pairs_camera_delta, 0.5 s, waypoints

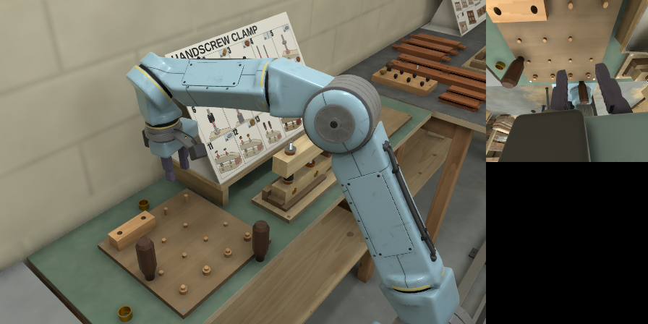R -140 23 865, 6 84 54, 50 -50 71, 36. Base. Camera 665, 0 -82 -57

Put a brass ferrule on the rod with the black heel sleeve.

position x=-91 y=+50 z=+102 rotation rx=+8.0 ry=+1.2 rz=+15.8 | base forward=+0 left=+0 turn_left=+0.0
